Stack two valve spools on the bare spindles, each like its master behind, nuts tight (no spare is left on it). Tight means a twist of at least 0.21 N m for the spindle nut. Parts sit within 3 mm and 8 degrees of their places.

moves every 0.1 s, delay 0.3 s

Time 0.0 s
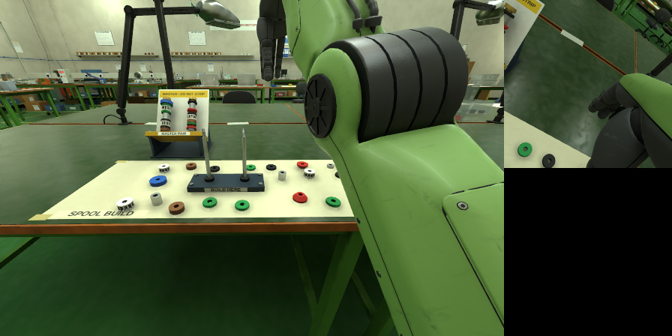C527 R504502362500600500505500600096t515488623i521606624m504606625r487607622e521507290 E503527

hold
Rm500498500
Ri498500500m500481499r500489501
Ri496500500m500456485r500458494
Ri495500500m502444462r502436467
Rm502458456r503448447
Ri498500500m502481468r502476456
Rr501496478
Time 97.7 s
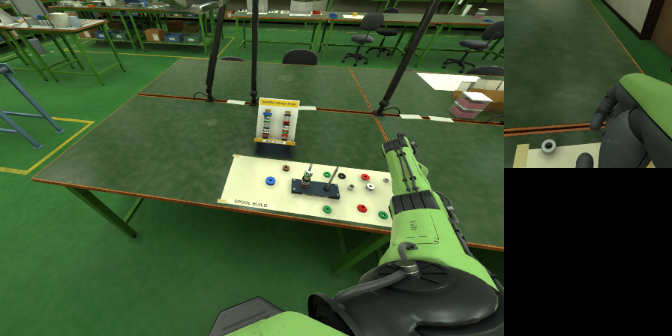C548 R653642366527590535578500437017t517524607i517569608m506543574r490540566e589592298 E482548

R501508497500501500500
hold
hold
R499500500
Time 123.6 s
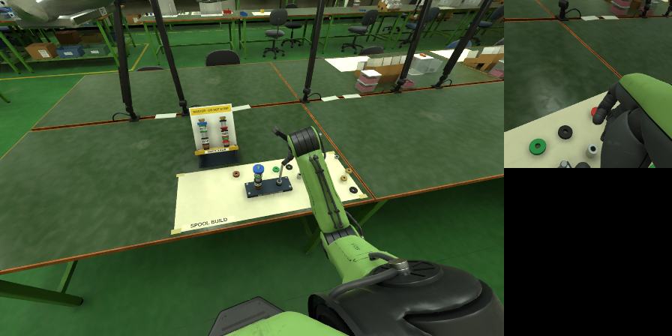C548 R537624373479596518570502571031t516515607i516579608m507544574r490540566e557620293 E482548

R545525507494512496500t500502500
R545527506494511496500t500504499i500496499m500500498r500500498
R545527504495510496500t500499500i500499500m499500500r500500501
R544528501496510497500t501503499i501496499m500500499r500500499
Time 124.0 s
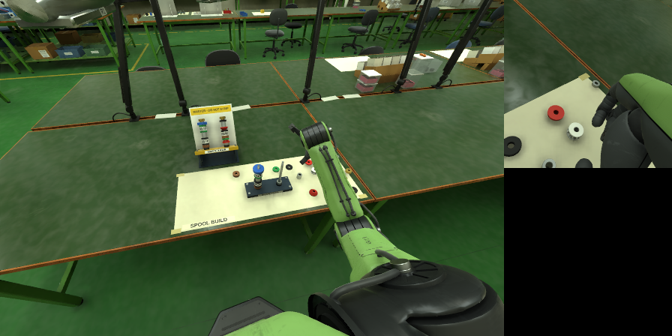C548 R557634378489599510583504555024t516520606i516574607m507544574r490540566e565616294 E482548

R545528498497510497500t500499501i500500501m500500501r500500501
R545528495497510497500t500503500i500496500m500500499r500500499
R544526493497509497500t500499501i499502501m500500501r500500501
R542523493498508497500
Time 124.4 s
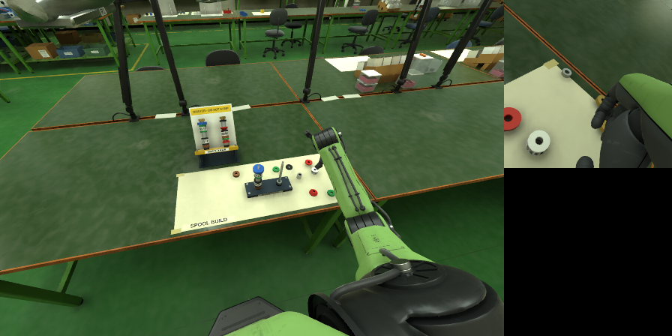C548 R574645379494600504590504543022t516521606i517572607m506544573r490540566e569614295 E482548

R535518493499507497500
R526513493500506498500i500501500
R514506495
R504501497
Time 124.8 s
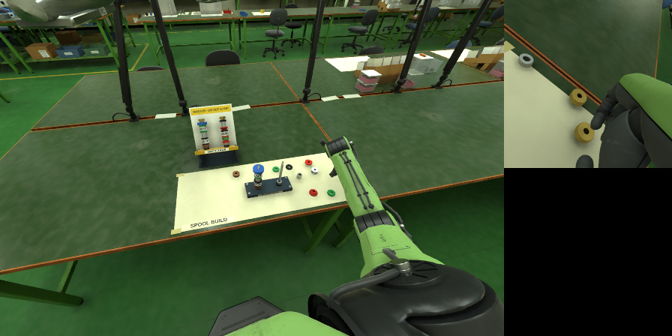C548 R594657377498600500596502530021t516522607i517571607m506544574r490540566e574611294 E482548

hold
hold
hold
R500500500
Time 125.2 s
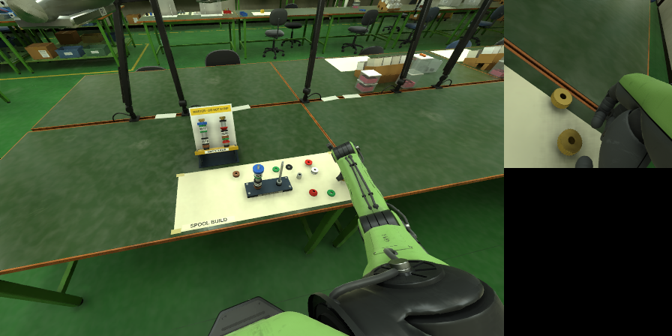C548 R601660375500600500597500524022t516521607i517572608m506544574r490540566e576610293 E482548

R500501502500499500500
R500503504500496500500
R500505506500494500500
R499506506500494500500
R499506505500494500500
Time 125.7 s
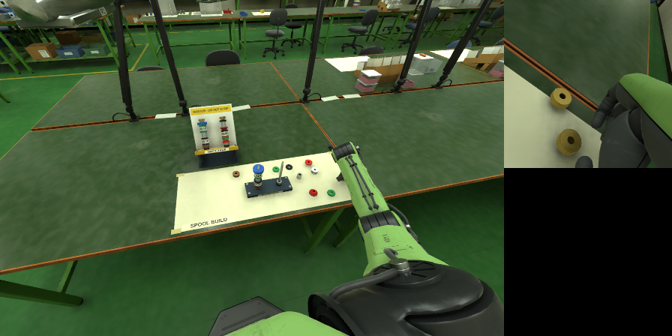C548 R601660375500600500597500525022t516521607i517572608m506544574r490540566e575610294 E482548

R499507504500495500500
R499507503500496500500t501505500i501495500
R499506502500497500500
R499504501500497500500
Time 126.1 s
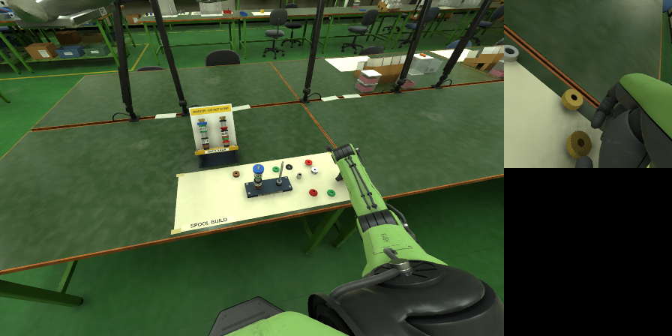C548 R601663378500600500594500533022t516521607i517572608m506544574r490540566e575611294 E482548

R500502501i500495500
Rt500502499i500495500
R500500500t499497499i500495500
Rt499500499i500499499
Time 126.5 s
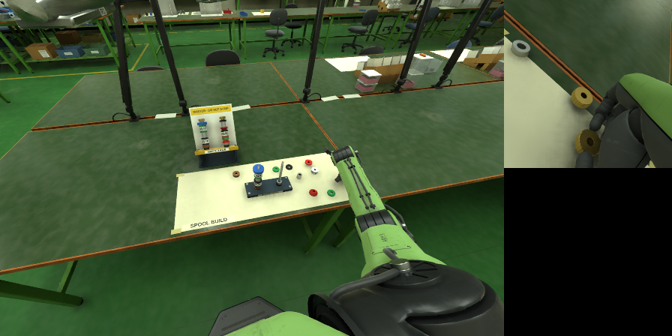C548 R600666379500600500592500539015t517525607i518568607m506544574r490540566e574611294 E482548

Rt500505498i501496497m500500497r500500497
R500496500500501500500t501510497i501494496
R500489500500503500500i501493497m500500497r500500497
R493480499500504500500t501509498i502490497m500500497r500500497
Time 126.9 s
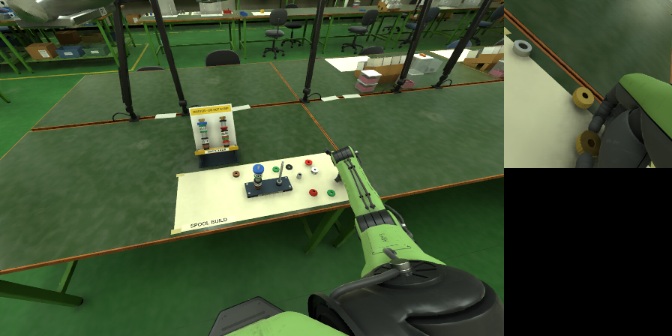C548 R600666379500600500592500539015t517524606i518564608m506544574r490540566e574611294 E482548

R481472498t500505499i501493498m500500497
R469470496500497500500t500504499i501494498m500500497r500500497
R460472494500491500500t500505498i501493497m500500497r500501497
R454475493499487500500t500506497i501492496m500500497
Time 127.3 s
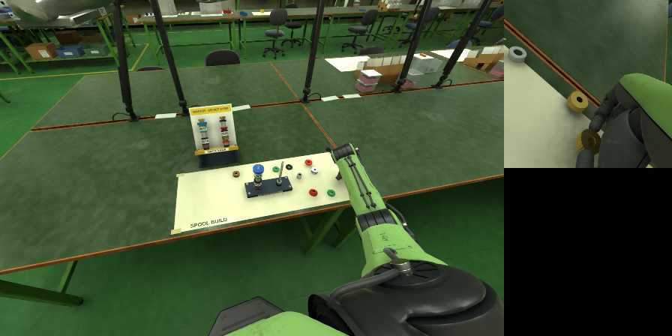C548 R599661379500600500594500535012t518527606i517565608m506544571r490540563e574610294 E482548

R452476494499484500500t500507497i502491496m500500497r500501497
R452477495500482500500t500508497i502490495m500500497
R454477495500482500500r500501498
R455479495499482501500m500501498
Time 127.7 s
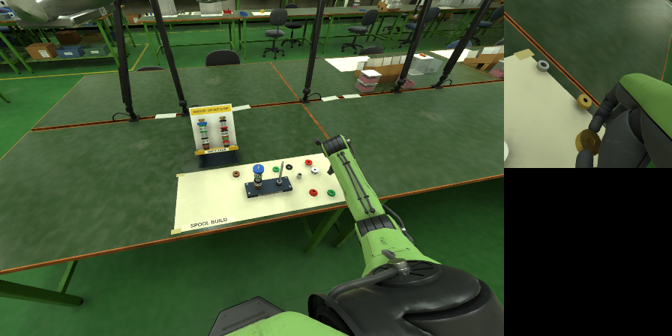C548 R583649376501600500589499545012t518527607i517565608m506544567r490541559e573613292 E482548

R455481496499482501500r500501499
R456481496500481501500t500507497i502491496r500501499
R457480495500481500500t499506497i501492496
R458480495499482500500t499502499i500495498
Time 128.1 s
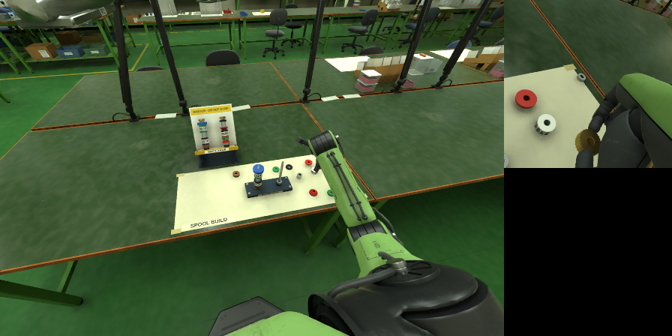C548 R562638373501600500572500570012t518527607i518565608m506544563r490542556e567618291 E482548

R458480496500482500500
R458481496500482500500
R459484494500482500500i501495497r500500501
R459488494500482500500
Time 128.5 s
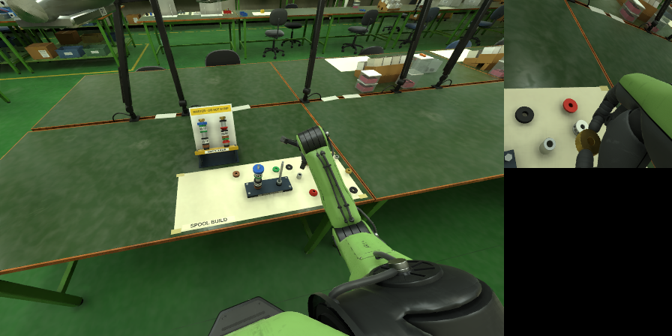C548 R544629371501600500549500587013t518527607i517565608m506545563r490543556e557621293 E482548

R459492494499482500500
R460495495499482501500
R460497495500483501500
R465499495500484500500
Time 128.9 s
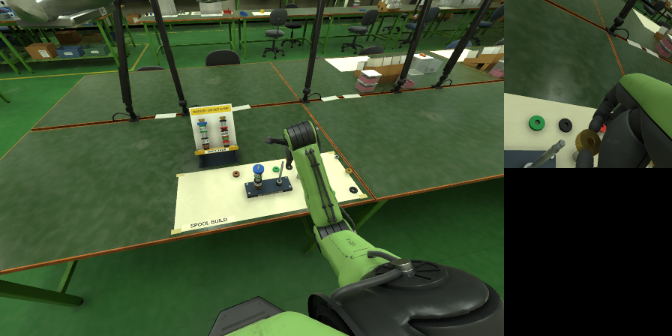C548 R528623369500600500527499596013t517527607i517565608m506545563r490543556e548622294 E482548

R473501497500487500500
R483501499500492500500
R492501499
hold
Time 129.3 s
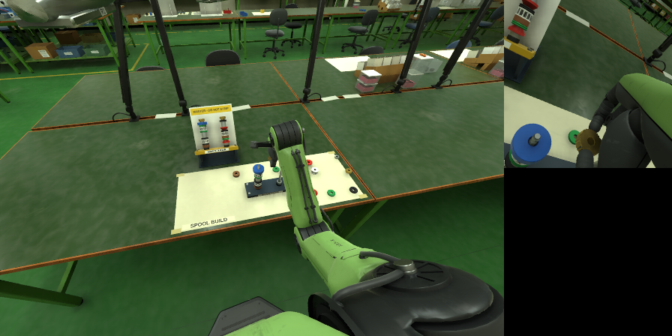C548 R511622367501600500498500600013t517527607i517565608m506545563r490543556e533624294 E482548

hold
hold
R493502499500497500500
R486504497500494500500
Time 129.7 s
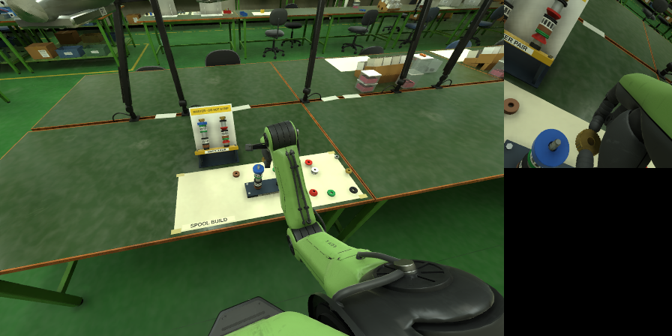C548 R508622366500600500494500600013t517527607i517565608m506545563r490543556e532624294 E482548

R486506497500494500500
R488508497500495500500
R493508498500497500500
R498507500
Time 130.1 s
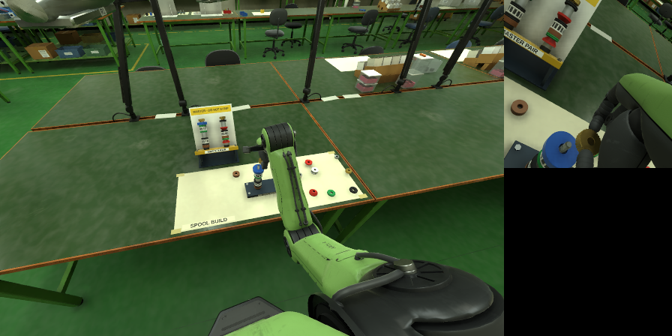C548 R504624365500600500487500599013t517527607i517565608m506545563r490543556e529625292 E482548

R500506500
R500506499i501496498
R499504499t500501500i500499500
R499503500t500499500i500501500
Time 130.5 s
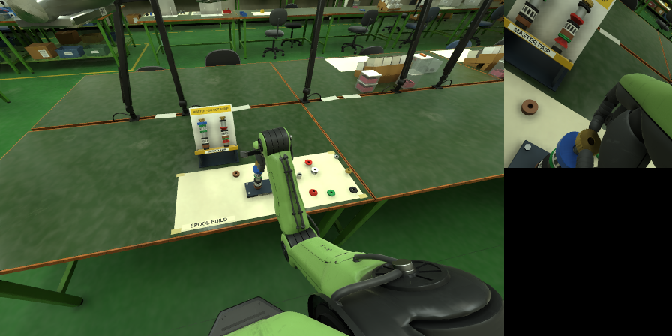C548 R502627365500600500484500599013t517527607i517565608m506545563r490543556e528626290 E482548

Rt500498500i500502500
Rt500496501i500503500
Rt499495501i499504500
Rt499497500m500500501
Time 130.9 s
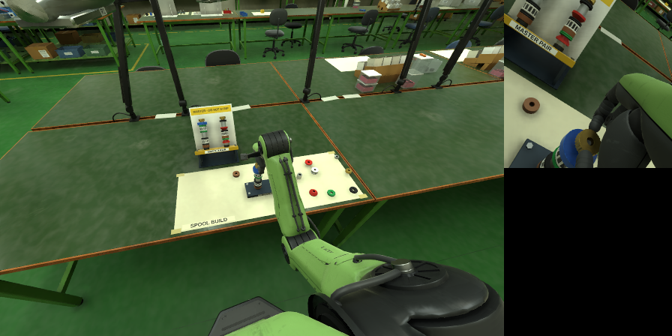C548 R502629365500600500484500599015t518526607i517567608m506545563r490543556e528627289 E482548

Rt499499499m500499505r500498504
R501501495501497498500m500500506r500497506
R504503490501495496500m500500506r500497507
R513503491501498495500m500500506r500499505
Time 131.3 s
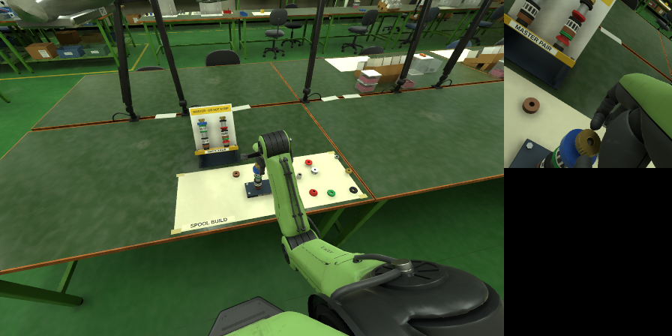C548 R502629365500600500484500599021t517522608i517570608m506545563r490543557e528627289 E482548

R522502495501502495500r500500503
R514501512501499495500
R495499532501492494500i500498499r500500501
R482499522501486494500i500500499m500500501
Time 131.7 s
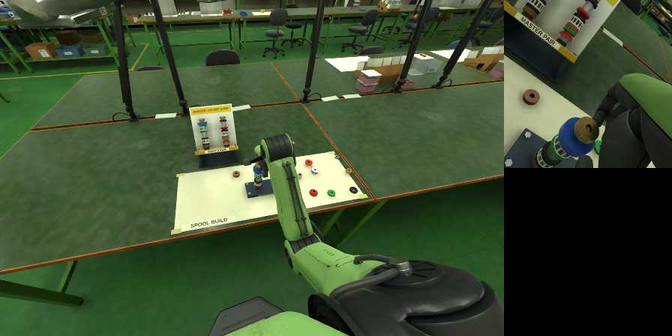C548 R507630362506600502481500598021t516522607i516572608m506544572r490540564e533628286 E482548

R479500496502484495500r500500501
R476499487502485497500
R472498493501487499500t506501499
R484499487t506503498
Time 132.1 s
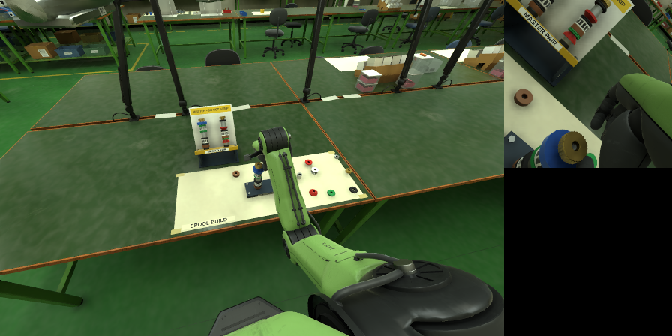C548 R503630368514599505464500593021t512522607i517571607m506544574r490540565e527625290 E482548

R505501472t503504497
R519501479500505500500t500501499
R523500502500509500500t499500500
R524501511499512500500
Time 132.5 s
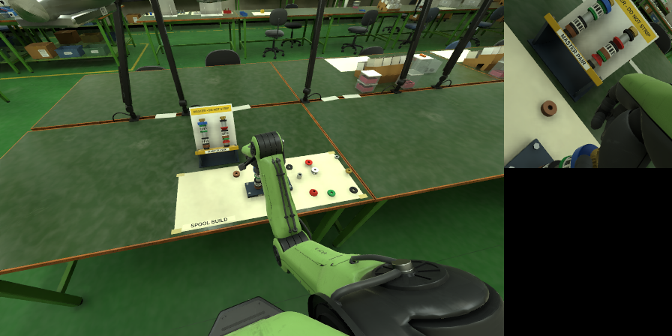C548 R498630360515599508454500589020t518523606i517571607m506544574r490540566e524628284 E482548

R533502510500514500500i497500502
R525503519i498493500
R499500532500501500500
R478498522500495500500i500499499
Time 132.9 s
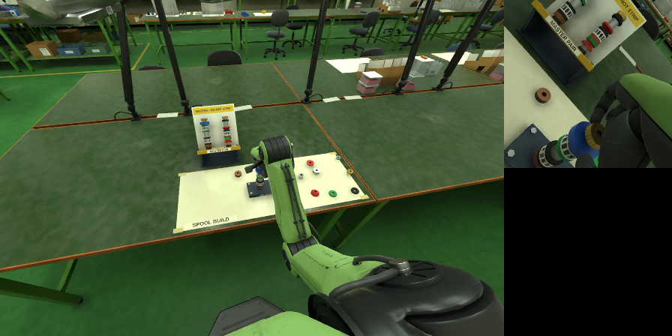C548 R508630362516599505468500595022t517523606i517576608m506544574r490540566e533628286 E482548

R474500497500491500500
R476500488500489500500
R472500492500489501500t507501500
R482500485501493500500t509503499
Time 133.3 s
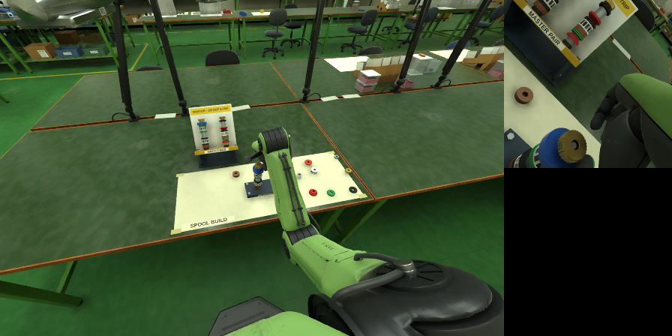C548 R503630369515599506463501593021t511522606i517571608m506544574r490540566e528625290 E482548

R502501471500499500500t504504498
R519501479500505500500t500501499
R525499502500509500500t498500500
R526499511500512500500
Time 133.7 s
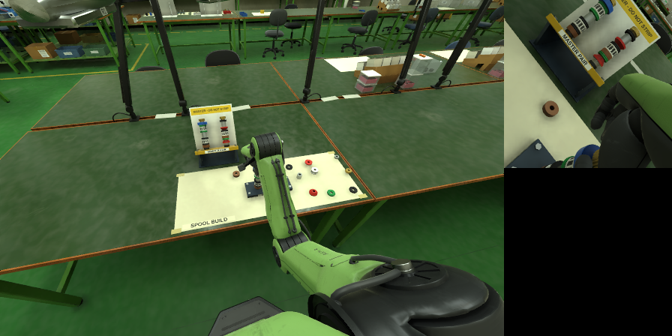C548 R498630360514599507454500589020t519523606i517571607m506544574r490540566e525628284 E482548

R530499508500513499500i499497500
R520500516499508500500i499492499
R497499531500501501500i500494499
R480499522500495500500i500499500
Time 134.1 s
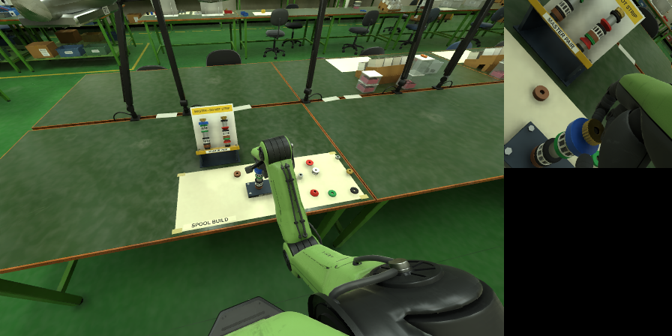C548 R508630362516599505468500595022t517523606i516575608m506544574r490540566e533628285 E482548

R475501498500491500500
R475500489501489500500i500501500
R472499493501489501500t507501500
R481500486500493500500t509503498
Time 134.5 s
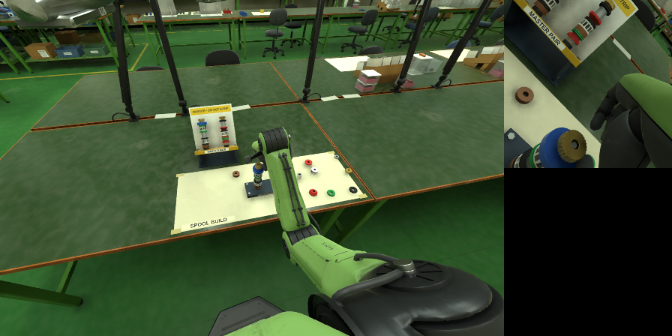C548 R504630370515599505465501594020t513522606i517570608m506544574r490540566e529625291 E482548

R501502473500499499500t505504497
R519502480500505500500t501501499
R525499502500509500500t499500500
R525499511500512500500t498500501
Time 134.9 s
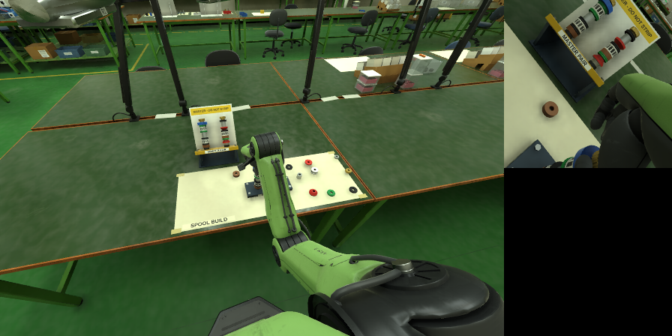C548 R497631361514599508453500588020t519523606i517571608m506544574r490540566e524628284 E482548

R529500508499513499500
R518501515499508500500t499500500i499494498
R496499530501500501500i500496499
R480499521501494500500i500499500
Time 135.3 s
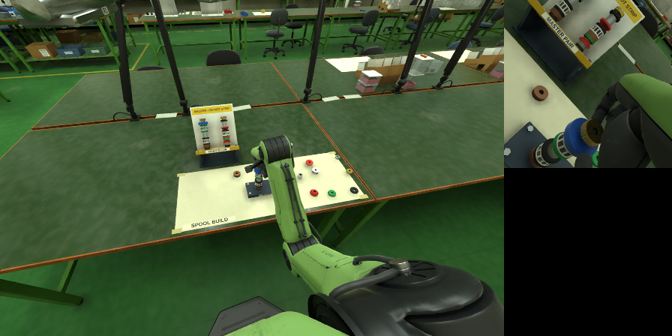C548 R508631362515599505468500595021t518523606i517574608m506544574r490540566e532628286 E482548

R476500497500491500500
R476500488500490500500i500501500
R472499492500489501500t508501500
R482499486501493500500t509503499
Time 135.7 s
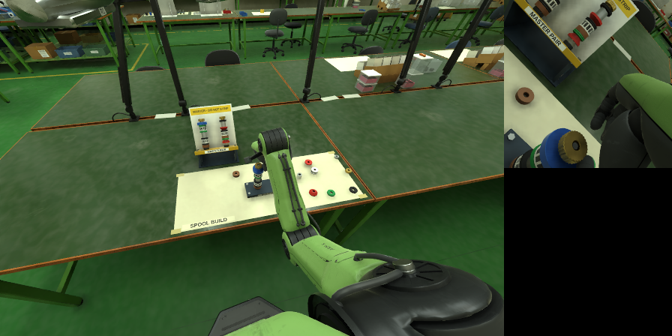C548 R502630369515599506462500593020t510522607i517570607m506544574r490540566e527626290 E482548

R503501473500499499500t504503498
R520502480499505500500t500501499
R523500503500509500500
R512500517500507500500t498500500
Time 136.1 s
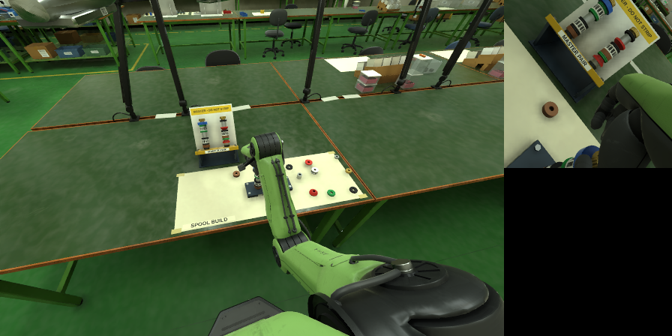C548 R497630363514599508453500588020t518523607i517571607m506544574r490540566e523627287 E482548

R504500517i499497500
R501500509i499497500
R500499502i500499500
hold
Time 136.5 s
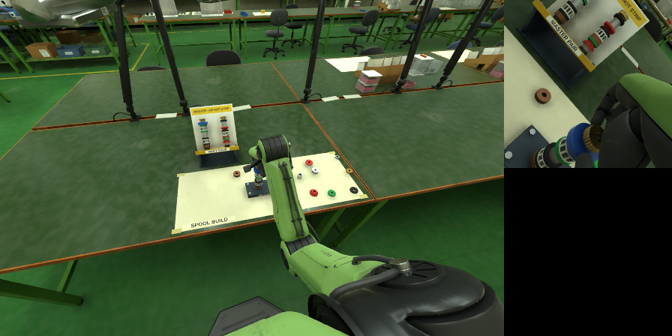C548 R503631364515599506461500592020t517523606i517572607m506544574r490540566e528628286 E482548

R498500500
hold
R501500496
R504499490500501500500
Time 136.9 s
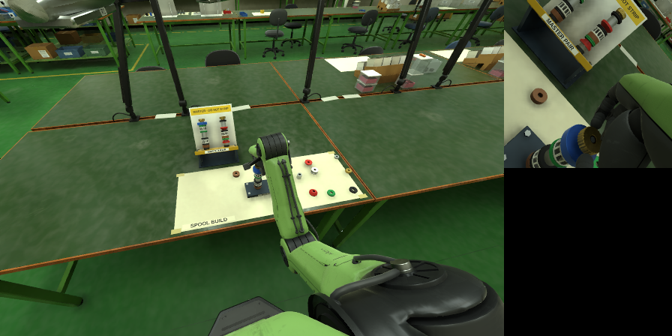C548 R502631365515599506461500592019t517523606i517571607m506544574r490540566e527627288 E482548

R514499490500505500500
R524500495500509500500
R514501512
R495499531500500500500i500496499
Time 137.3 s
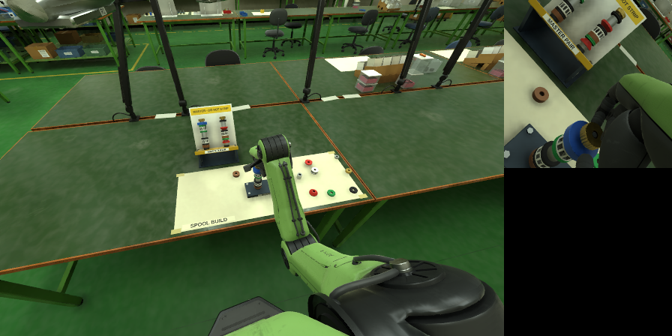C548 R503630363514599506463499593021t517523606i517574608m506544574r490540566e528628287 E482548

R482499522500495500500i500499500
R478500497500491500500
R476500488500489500500t501500500i500501500
R471499492500489501500t507500500
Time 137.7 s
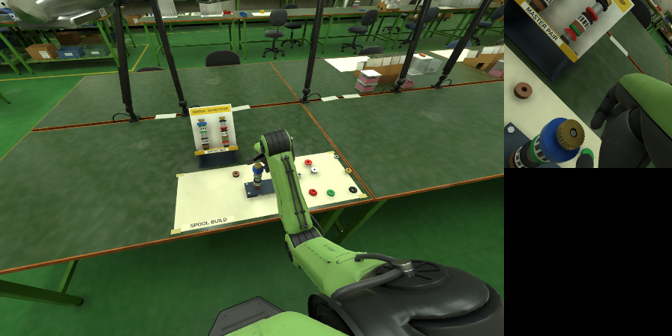C548 R505630370515599505468500595019t517523606i517571607m506544574r490540566e530626291 E482548

R482499486t508503498
R504500471t504503498
R520500478500504500500t500501499
R523499501500509500500
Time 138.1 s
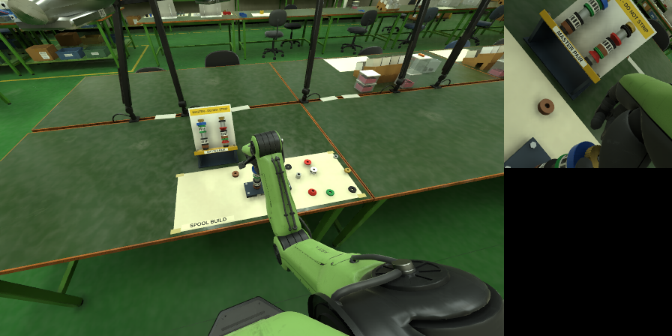C548 R496630365514599507454500589021t517522607i517571607m506544574r490540566e523627288 E482548

R524501511499512500500t498500500
R531502510500513499500i498499501
R526503519
R503501531500502500500i499492499
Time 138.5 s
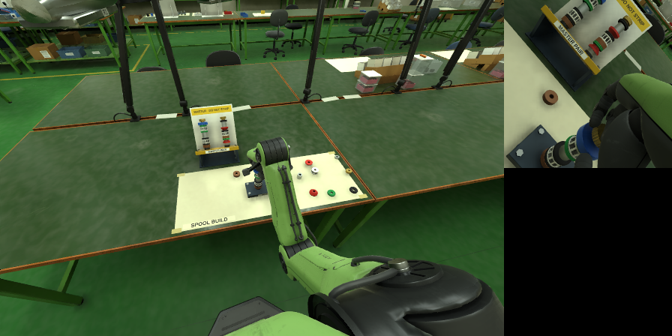C547 R504630362515599507463499593022t518523606i519577608m506544574r490540566e530629286 E482548

R481498520500495500500i500498500
R474500497500491500500
R475501490500489500500i500501500
R472500494500489501500
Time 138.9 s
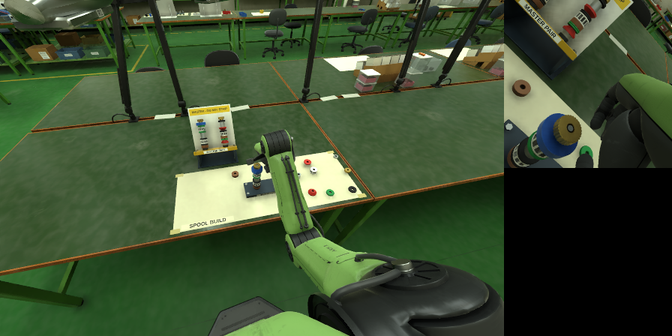C548 R506630370515599505468500595019t517523606i517571608m506544574r490540566e530626291 E482548

R481500487501493501500t508503499
R502501473500499500500t504503499
R519501480500505500500t501501500
R525499502500509500500t499500500
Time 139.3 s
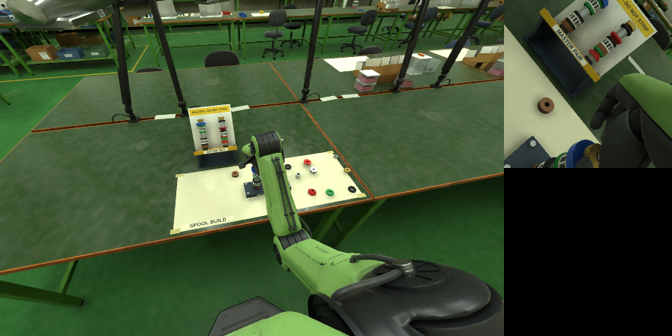C547 R495630367514599508454500589021t516521607i517571608m506544574r490540566e522626290 E482548

R525500511499512500500
R529501508499513499500
R518501514500508500500i499493498
R497498529501500500500
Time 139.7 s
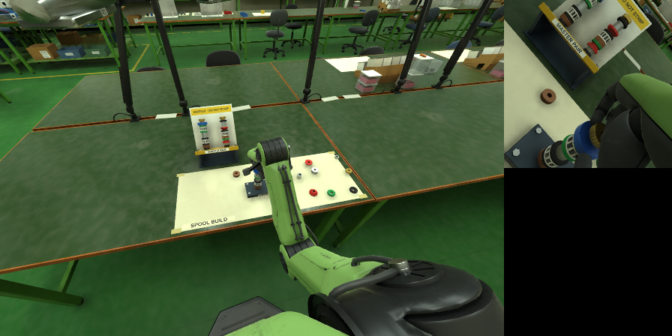C548 R504631362515599506463500593022t518523606i517577609m506544574r490540566e530628286 E482548

R480499520500494500500i500499500
R476501497500491500500
R475500488501490501500
R471499493501489501500i500501500
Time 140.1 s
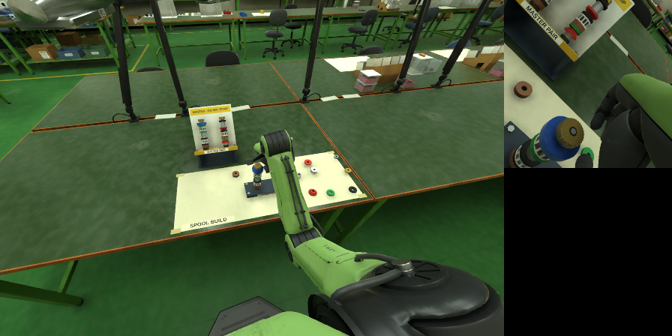C548 R505631371515599505467500595019t517523606i517570607m506544574r490540566e530626291 E482548

R483499486500493500500t507503498
R505500470499499499500t503503498
R521500478500505500500t500501500
R524499502500509500500t499500500
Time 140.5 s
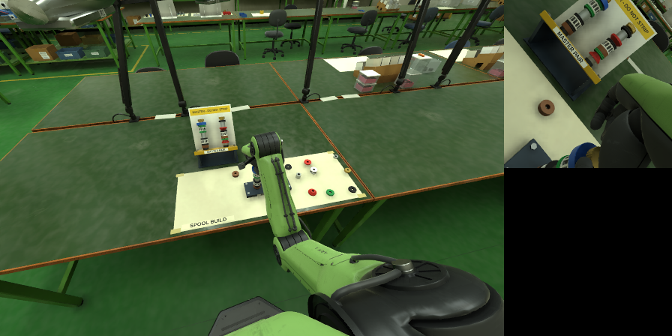C548 R496631365514599508453500588020t517522607i517571608m506544574r490540566e523627287 E482548

R524500512499512500500
R532500510500513499500
R524503518i497493499
R500502530500501501500t499500500i499492498
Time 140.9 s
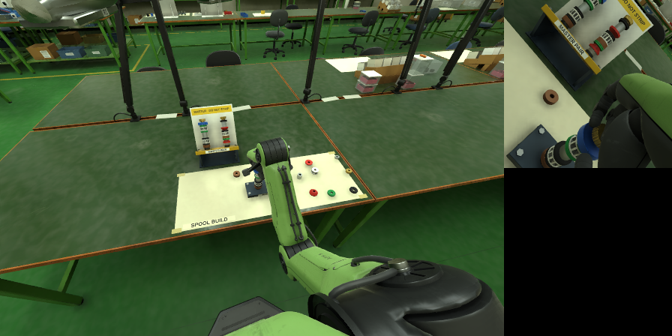C547 R504630362515599506463500593023t517523606i519577609m506544574r490540566e531629286 E482548

R480500520500495500500i500498499
R475500496500491500500
R476500488501490500500i500501500
R474499493501489501500t506502500
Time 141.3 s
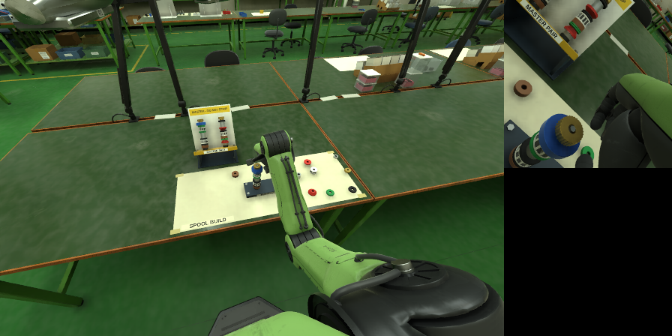C548 R505631370515599505468500595019t517523606i517570607m506544574r490540566e530626291 E482548

R484499486500493500500t506503499i500501501
R503500471500499500500t503503499
R519500479500505500500t501500499
R523499504500509500500t499500500
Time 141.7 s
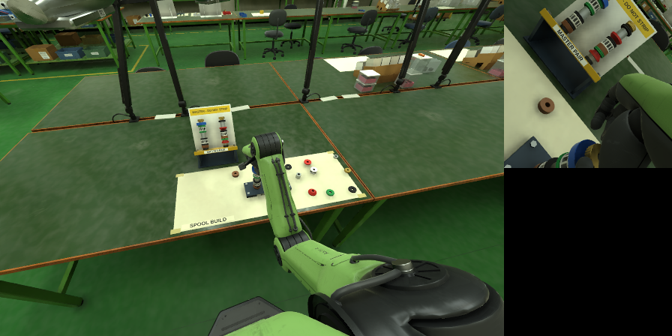C548 R496631365514599508453500588020t517523607i517571607m506544574r490540566e523627287 E482548

R519500516499510500500
R523500517500510499500
R519502516i498496499
R502500517500501501500i499496499
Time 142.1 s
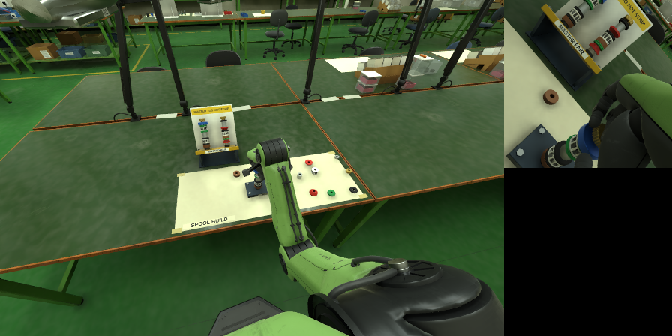C547 R504630362515599507462499592021t517523606i519575609m506544574r490540566e530629286 E482548

R479499509500494500500i500499500
R466500496500488500500
R479500484500490500500
R499499480501497500500
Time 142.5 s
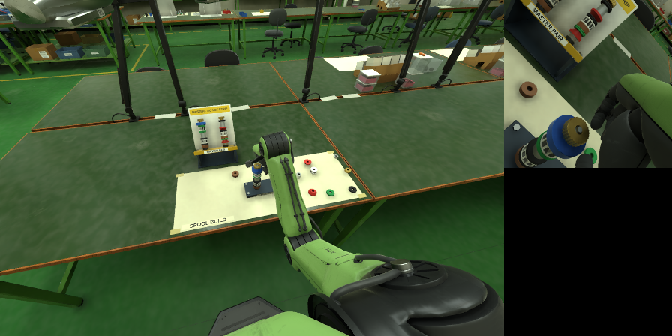C548 R504631368515599506465500594019t517523606i517571608m506544574r490540566e529627289 E482548

R517501489500506500500
R529500504500513500500
R524500509500511500500
R513500503i500494498
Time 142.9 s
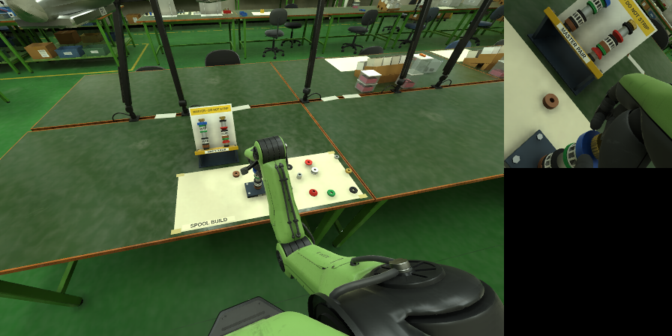C548 R501631362514599507459499591021t517523607i517573609m506544574r490540566e527629285 E482548

hold
hold
Ri500501500
hold
